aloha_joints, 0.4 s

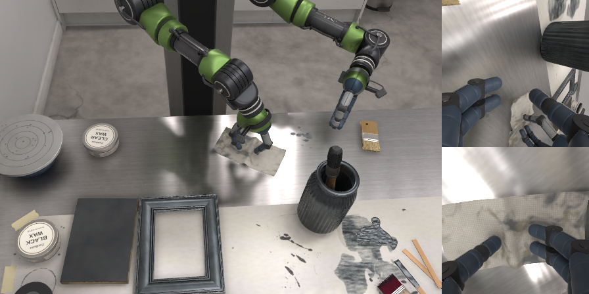R joints -41 8 81 14 -53 157, 441 123 25, -1 -2 -100, -51 -86 2, 32, tips 0 -25 146, 12 24 147, -12 24 146. L joints 55 -11 95 -96 88 -96, 425 358 95, 58 -38 -72, 61 -39 69, 32, tips 0 25 146, 12 -24 147, -12 -24 147. Torso joints 816. Camera 1099 -40 929, -59 8 -81, 8 100 4
[0.967, -0.193, 1.656, -1.675, 1.531, -1.673, 0.25, 0.000, 0.025, 0.146, 0.012, -0.024, 0.147, -0.012, -0.024, 0.147, -0.721, 0.146, 1.413, 0.242, -0.920, 2.746, 0.25, 0.000, -0.025, 0.146, 0.012, 0.024, 0.147, -0.012, 0.024, 0.146, 0.816]

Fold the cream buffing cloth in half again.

[0.966, -0.193, 1.656, -1.675, 1.531, -1.673, 0.25, 0.000, 0.025, 0.146, 0.012, -0.024, 0.147, -0.012, -0.024, 0.147, -0.718, 0.160, 1.364, 0.268, -0.892, 2.702, 0.26, 0.000, -0.026, 0.146, 0.012, 0.024, 0.147, -0.012, 0.024, 0.147, 0.816]
